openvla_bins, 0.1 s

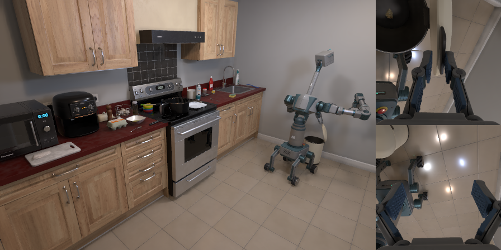R 1974 -131 2613, 0 93 36, 58 29 -76, 96. L 1800 -32 2965, 39 91 14, 80 -26 -54, 18. Base. Camera 1649, 0 -93 -36

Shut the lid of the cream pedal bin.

128 128 128 128 128 128 255 119 131 133 125 130 122 49 128 128 128
